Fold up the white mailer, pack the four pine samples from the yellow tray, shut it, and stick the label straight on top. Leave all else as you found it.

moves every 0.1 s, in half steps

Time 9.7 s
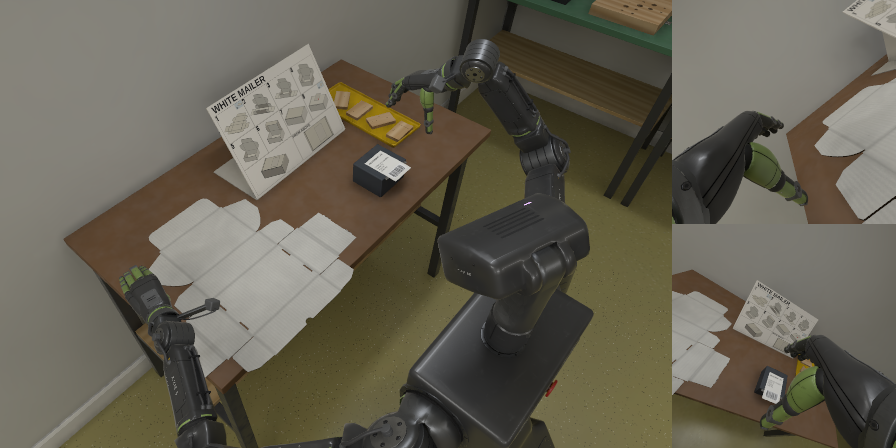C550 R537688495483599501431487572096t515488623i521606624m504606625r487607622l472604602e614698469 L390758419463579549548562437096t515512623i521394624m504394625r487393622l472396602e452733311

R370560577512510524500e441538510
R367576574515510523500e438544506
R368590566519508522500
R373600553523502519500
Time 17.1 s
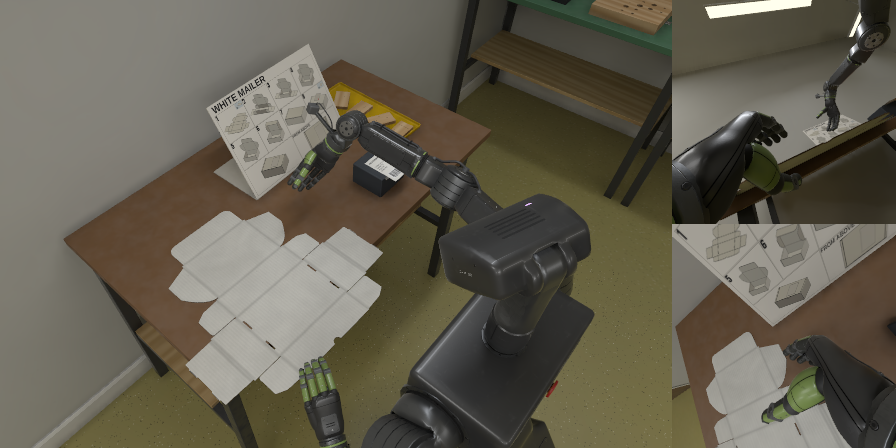C550 R471744495439550438482567572090t515494625i521599625m504599625r488600622l472600605e567716463 L490780379471521593507598480060t515491624i521415626m504416625r488415622l473413609e541766272

hold
L494500517t500496500i500504500m500504500r500504500l500504500
L487500534500502500500t500495500m500505500r500505500
L485500539t500495500m500505500r500505500l500504500e471518525
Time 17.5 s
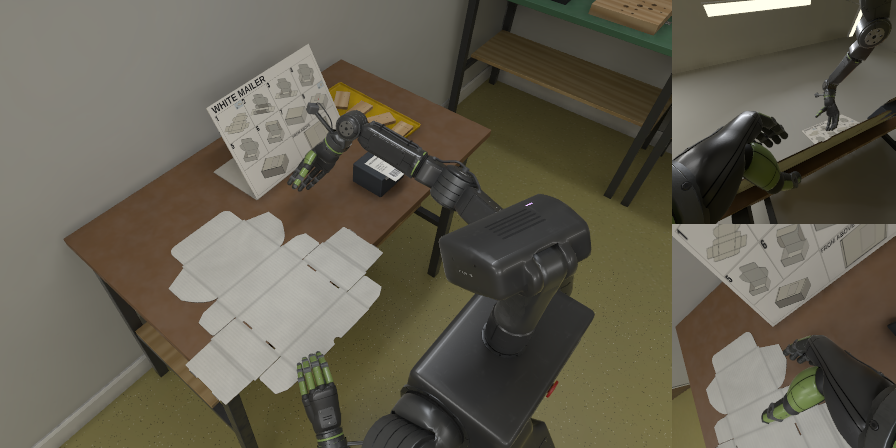C550 R471744495439550438482567572090t515494625i521599625m504599625r488600622l472600605e567716463 L488780384471521594506598480053t515487624i521419626m504420625r488419622l473417609e539768275

L486502537t500495500i500509500m500505500r500505500l500508500e467516520
L485502535t500496500i500505500m500505500r500505500l500504500e470516523
L486500531t500496500i500506500m500505500r500505500l500503500
L491498518t500496500i500504499m500504500r500505500l500503500
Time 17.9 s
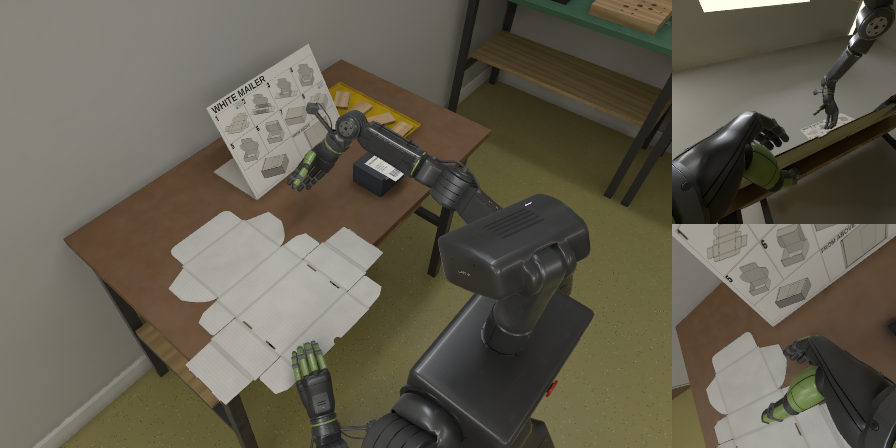C550 R471744495439550438482567572090t515494625i521599625m504599625r488600622l472600605e567716463 L485781391471521594506598480042t515483624i521425626m504425625r488424622l472422610e533771280

Lt500496500m500503500
L501498498i500503500m500501500
Lt501486497i500508499m500504499r500507500l500507500
Lt500496500i500504500m500505500r500505500l500504500
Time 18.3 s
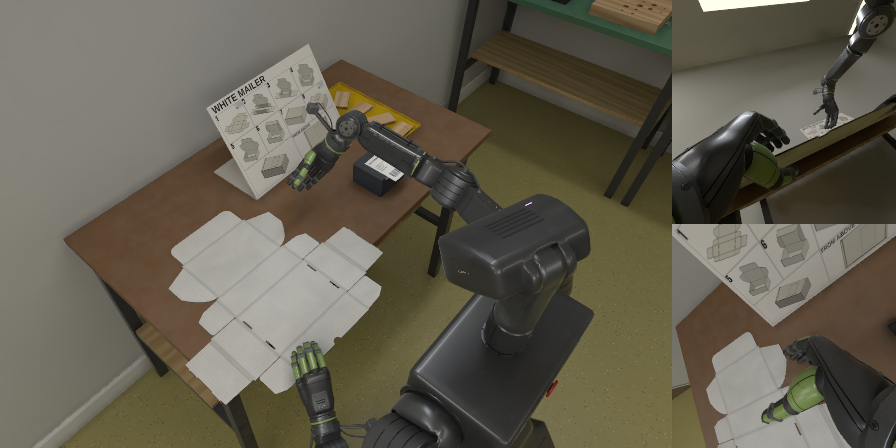C550 R471744495439550438482567572090t515494625i521599625m504599625r488600622l472600605e567716463 L484781391471521594506598480029t516474623i521432625m504429625r488430622l472428610e533772280

Lt499497500i500505500r500505500l500504500
Lt499500501i500503500m500504500r500505500l500505500
Li500504500m500505500r500505500
Lt500497500i500504500m500505500r500505500l500506500
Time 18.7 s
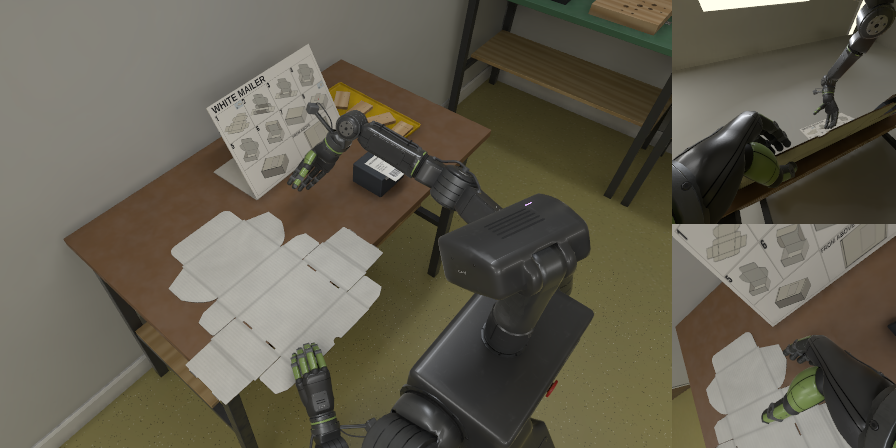C550 R471744495439550438482567572090t515494625i521599625m504599625r488600622l472600605e567716463 L484781391471521594506598480023t515473624i521436625m504435625r488436622l472434610e533772280

Lt500496500i500504500m500504500r500505500l500506500
Li500504500m500505500r500505500l500506500
Lt500496500i500504500m500505500r500505500l500506500
Lt500496500i500504500m500505500r500505500l500506500
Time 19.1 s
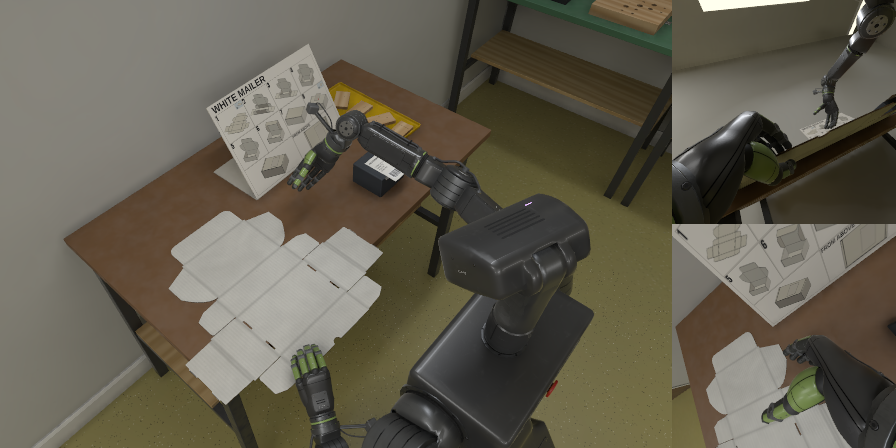C550 R471744495439550438482567572090t515494625i521599625m504599625r488600622l472600605e567716463 L484781391471521594506598480013t515469624i521441625m504441625r488442622l472441610e533772280

Lt500496500i500504500m500505500r500505500l500506500
Lt500496500i500504500m500505500r500505500l501505499
Lt500496500i500504500m500505500r500505500
Lt500496500i500505500m500505500
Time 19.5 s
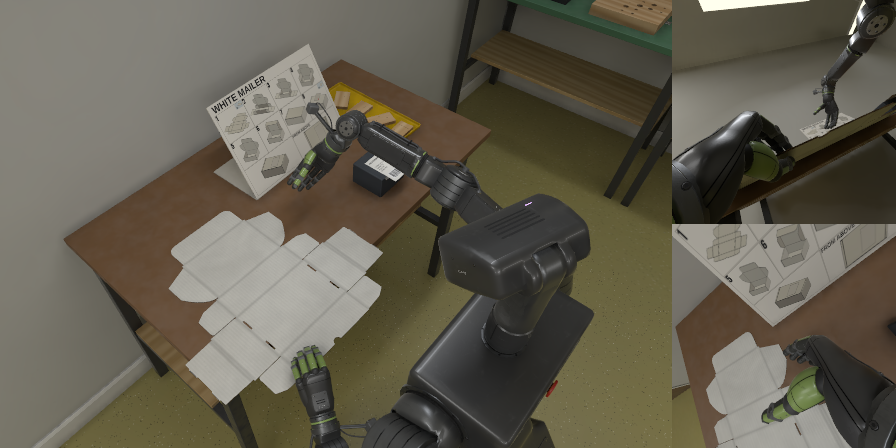C550 R471744495439550438482567572090t515494625i521599625m504599625r488600622l472600605e567716463 L484781391471521594506598480004t515464624i521445625m504446626r488447622l473447609e533772280

Lt500496500i500505500r500501500l500501500
Lt500498500i500503500m500501500r500501499l500501500
Lt502482493i499508496m500505497r500503498l500503500
Lt504467483i499516491m500509494r501505498
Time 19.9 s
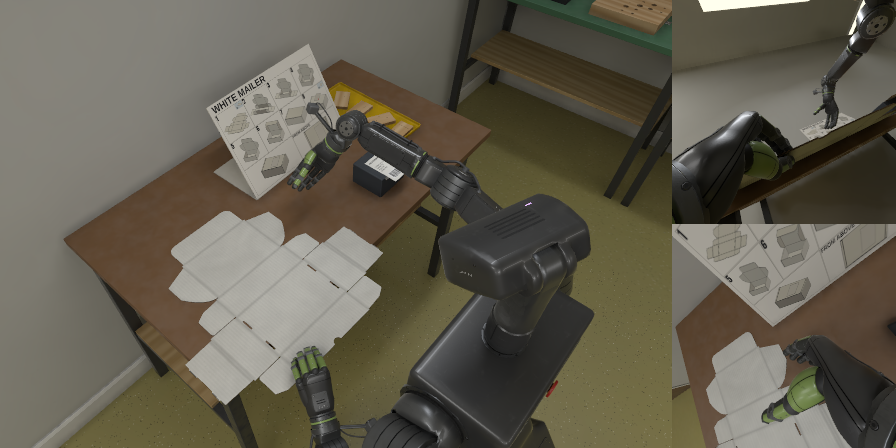C550 R471744495439550438482567572090t515494625i521599625m504599625r488600622l472600605e567716463 L484781391471521594506598480000t515462624i520448625m504448625r487448621l473449609e533772280

L501502498501500503500t506458474i498521487m501512492r501506497
L501512498509500510500t506460476m501512493e487506512
L501524498517500517500i502523488m501513493l500501500e472510524
L500530500520500520500e462514533
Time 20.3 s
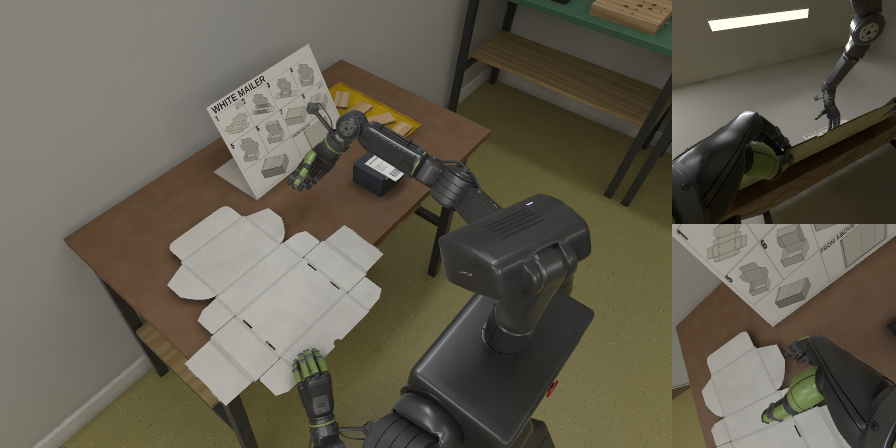C550 R471744495439550438482567572090t515494625i521599625m504599625r488600622l472600605e567716463 L485784391470510595497599489000t515460623i521448624m502448625r488449621l473450609e530773283

R501498498 L497532501519500522500i498522489e460514538
L497532503518500522500
L494530504518500522500
L493530506519502522500
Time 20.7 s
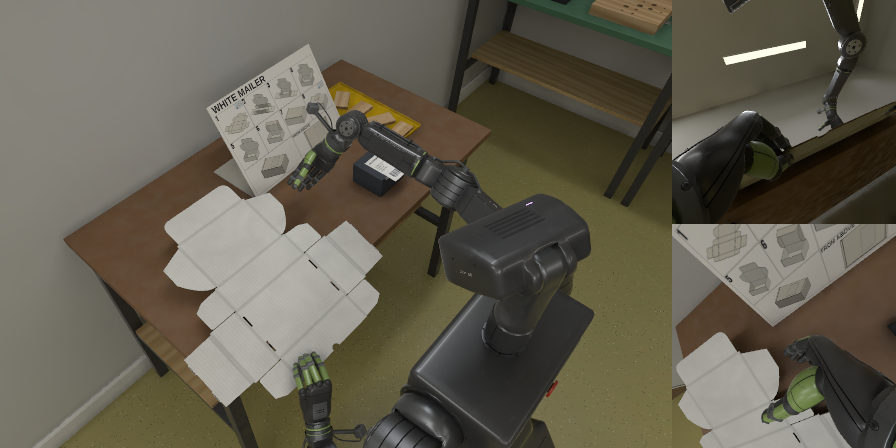C550 R471744495439550438482567572090t515494625i521599625m504599625r488600622l472600605e567716463 L484789392470491595479598503000t515460623i521448625m501448625r487449621l472450609e522776293

L493526506518502520500
L496516505511500511500
hold
L500500500
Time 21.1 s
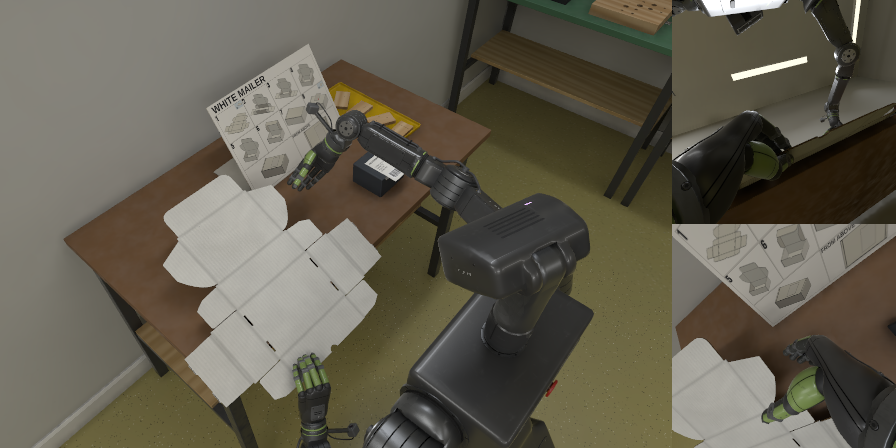C550 R471744495439550438482567572090t515494625i521599625m504599625r488600622l472600605e567716463 L483792393471481594472595510000t515460623i521449625m501448625r487449621l472450609e517777302

hold
R500502496 Li498522488m504514492r501505498l500501500
R494528487491504501500
R488552474482508504500t500503500i500497500m500497500r500497500l500499501
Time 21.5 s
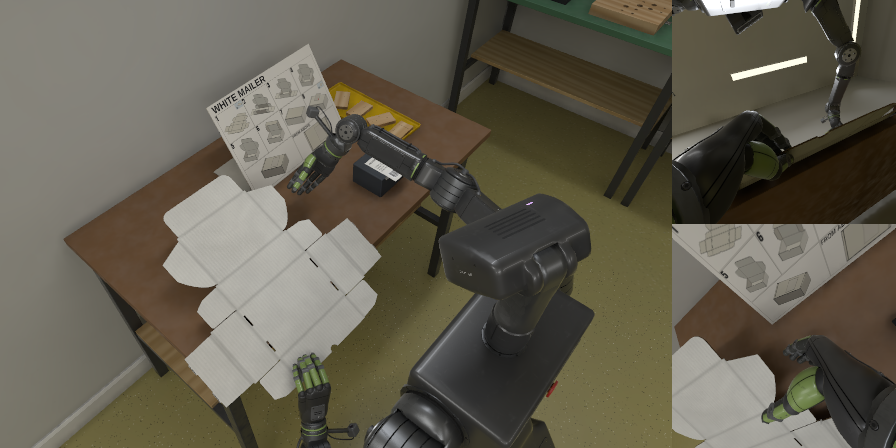C550 R470748493438547437483570569090t515494625i521599625m504599625r488600622l472600605e567718463 L483792393471482594472595510000t515460623i521449625m501448625r488449621l472451609e517777302

R480552463477508504500t500510502i500494501l500498501
R472536455478506507500t500503500i500496500m500495500r500495500l500499501 Lt505461476l499502499
R468522454482504508500t500501499i500496500m500495500r500495500l500495502
R468512454483502506500t500504498i500492499m500490500r500490500l500492503
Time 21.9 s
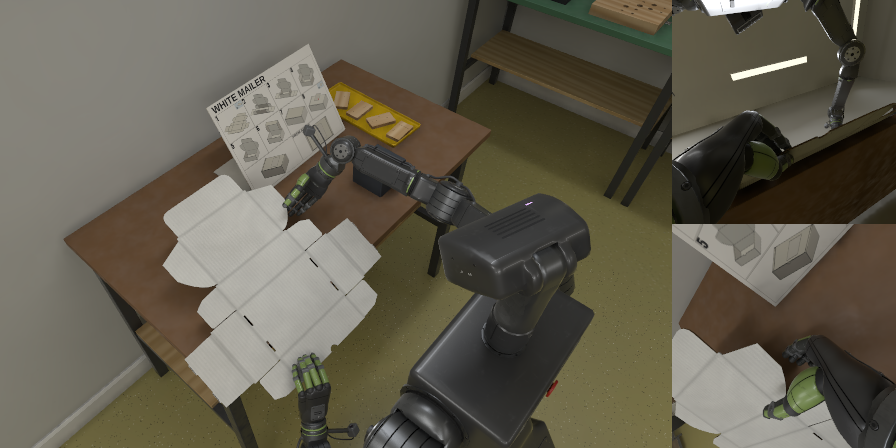C550 R464755484433533434481579558079t515499625i521593626m504593625r488594621l472596607e565725460 L483792393471482594472595510000t515461623i521449625m501448625r488449621l471451609e517777302

R471506459487502506500t500507499i500491500m500495500r500495500l500492503
R475506463490502505500t500510500i500492500m500490500r500490500l500488502
R483502472t500512500i500488500m500488500r500488500l500486501
R486498480t500504500i500496500m500495500r500495500l500495500
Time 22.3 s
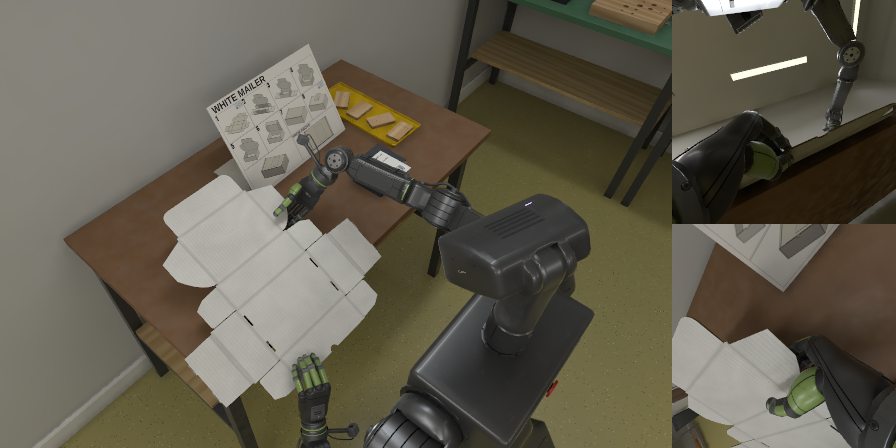C550 R459756478432527432480582553054t515511625i521580626m504581625r488581622l472580610e563728457 L483792393471482594472595510000t515461623i521449625m501448625r488449621l472451609e517777302

R492500488t500503500i500496500m500495500r500495500l500497500
Rt500503500i500495500m500495500r500495500l500496500
Ri500495500m500495500r500495500l500496500
Rt500504500i500494500m500495500r500495500l500496500
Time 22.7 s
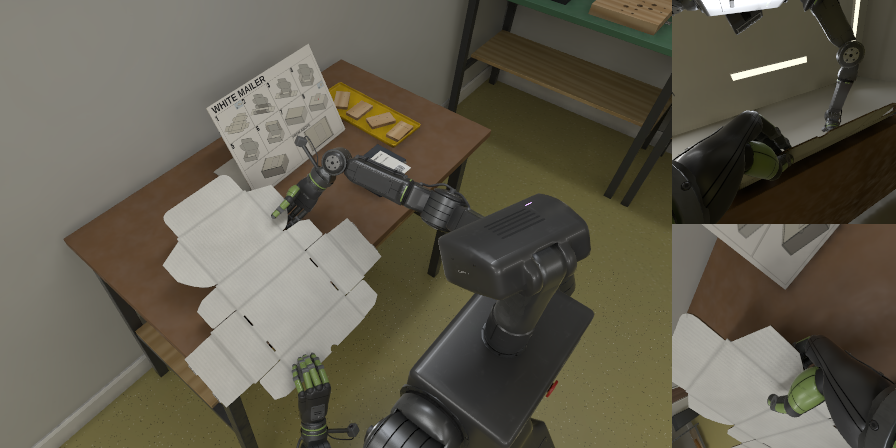C550 R458756477432527432480582553046t515514624i521575626m504576625r488577622l472577609e562728457 L483792393471482594472595510000t515460623i521449625m501448625r488449621l472451609e517777302

Rt500505500i500494500m500495500r500495500l500496500 Lm504515491l501501500
Ri500494500m500495500r500495500
Rt500505500i500494500m500495500r500495500l500496500
Rt500505500i500494500m500495500r500495500l500496500 Lm502514492
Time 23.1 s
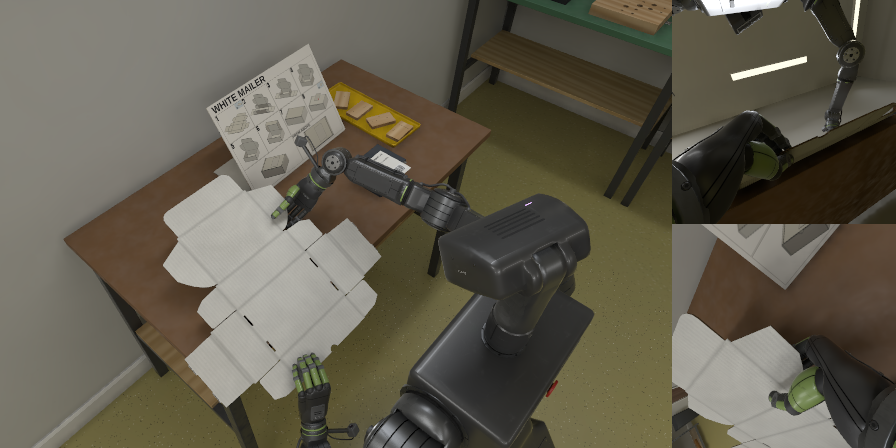C550 R458756477432527432480582554035t515519625i521568626m504570625r488571622l472572610e562728457 L483792393471482594472595510000t515460623i521449625m503448625r488449621l472451609e517777302

Rt500505500i500494500m500495500r500495500l500496500
Rt500505500i500494500m500495500r500495500l500495500 Lt504461476m501513493
Rt500505500i500494500m500495500r500495500l500495500 Lm498511495r500504498
Rt500505500i500494500m500495500r500495500l500494500 Lm497510495
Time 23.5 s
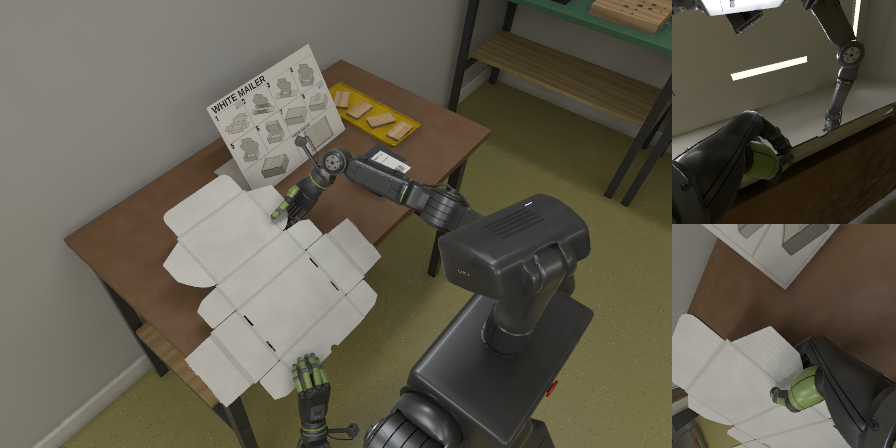C550 R458756477432527432480582554022t515525625i521561626m504564625r488564622l472566610e562728457 L483792393471482594472595510000t515460623i521449625m505448625r487449621l472451609e517777302

Rt500505500i500494500m500495500r500495500l500494500
Rt500506500i500493500m500495500r500495500l500494500 Lm502513493l501502499
Rt500506500i500493500m500495500r500495500l500494500
Rt500506500i500494500m500495500r500495500l501494500 Lm503515492
